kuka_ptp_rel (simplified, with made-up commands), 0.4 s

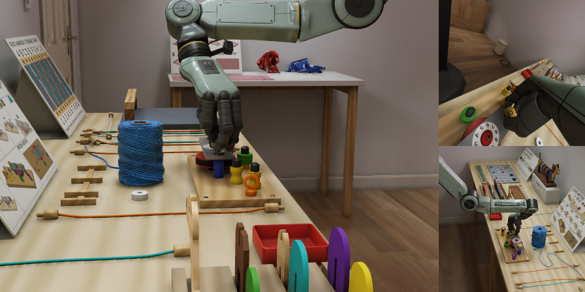R joints -3 34 57 34 -107 -113, 599 127 88, 1 0 -100, -53 85 0, 18, tips 20 37 148, 31 74 150, 7 74 150, -13 51 68. Torso joints 754. Camera 514 1228 318, 7 -97 -21, -100 -8 1

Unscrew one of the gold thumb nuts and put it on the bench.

PTP_REL {A1 -0.28, A2 0.88, A3 -1.60, A4 -0.45, A5 -0.80, A6 -2.49}
GRIP(3.9)
SET_thumb({thumb_x -0.7, thumb_y -13.3, thumb_z 5.4})
SET_index({index_x 1.0, index_y 5.3, index_z 1.6})
SET_middle({middle_x 0.1, middle_y 5.9, middle_z 2.3})
